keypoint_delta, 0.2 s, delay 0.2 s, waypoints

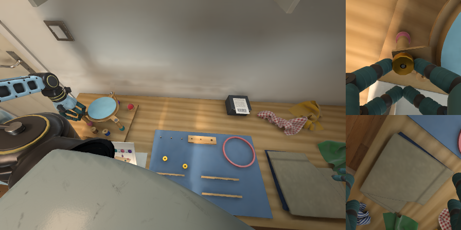R 542 429 6, 0 100 0, -52 0 85, 112, tips 19 -66 131, 19 66 131, -19 66 131, -19 -66 131. L -487 571 357, 2 100 -9, 98 0 20, 20, tips 19 18 130, 19 -19 130, -19 -7 127, -19 6 127. Base. Head 29 57. Camera 712, 0 84 54, 100 0 0

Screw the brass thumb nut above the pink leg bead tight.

R501500500499500500498500500i500500500r500500500 L495500501471501481503501521t500493498i500513496m500501499r500499499 B500500500 E500499
